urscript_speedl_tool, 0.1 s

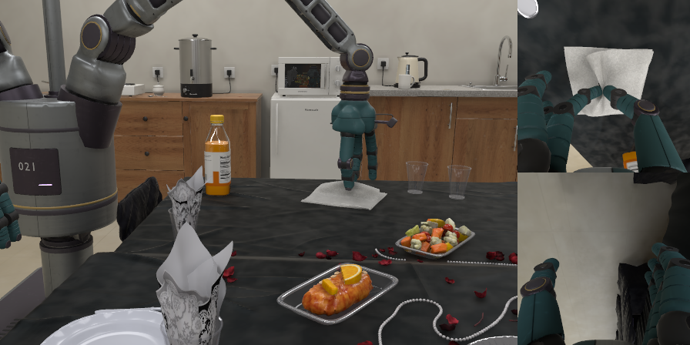R -584 315 886, 0 100 0, 100 0 -8, 202, tips 0 -119 232, 37 116 235, 0 116 235, -37 116 235. L 270 348 1449, -1 100 -1, -43 -2 -90, 0, tips 0 13 233, 37 -124 232, 0 -14 236, -37 -139 227. Camera 364, 0 22 98, 100 0 0

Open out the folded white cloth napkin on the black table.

speedl(in_tool([0.000, 0.000, 0.000, 0.00, 0.00, 0.00]), a=5) # right
rq_move(0) # right
set_thumb([0.000, 0.000, 0.000]) # right
set_index([0.000, 0.000, 0.000]) # right
set_middle([0.000, 0.000, 0.000]) # right
set_ring([0.000, 0.000, 0.000]) # right
speedl(in_tool([-0.001, 0.000, 0.050, 0.00, 0.00, 0.00]), a=5) # left
rq_move(255) # left
set_thumb([0.000, 0.014, -0.002]) # left
set_index([0.000, -0.015, -0.002]) # left
set_middle([0.000, -0.010, -0.001]) # left
set_ring([0.000, -0.010, -0.001]) # left
